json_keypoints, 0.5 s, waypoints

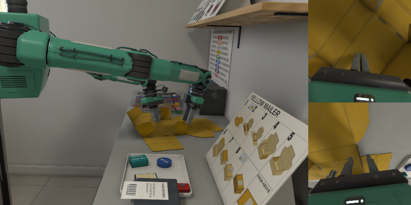R 745 -83 79, -26 1 -96, -1 -100 0, 40. L 640 63 37, 16 -27 -95, -88 -47 -2, 5. Base. Camera 278 -1143 457, 27 93 -25, 96 -27 3
{"right": {"points": [776.0, -83.3, 194.3, 744.7, -52.6, 78.6, 744.4, -112.6, 78.4]}, "left": {"points": [619.9, 96.4, 150.2, 628.6, 57.5, 36.4, 650.7, 69.3, 36.8]}, "base": [0.0, 0.0, 0.000]}

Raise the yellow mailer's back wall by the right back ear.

{"right": {"points": [768.6, -78.2, 159.7, 737.2, -67.7, 44.0, 737.1, -87.7, 43.9]}, "left": {"points": [599.8, 92.7, 125.7, 617.7, 55.0, 12.7, 633.7, 67.6, 12.9]}, "base": [-0.1, 0.0, 0.000]}
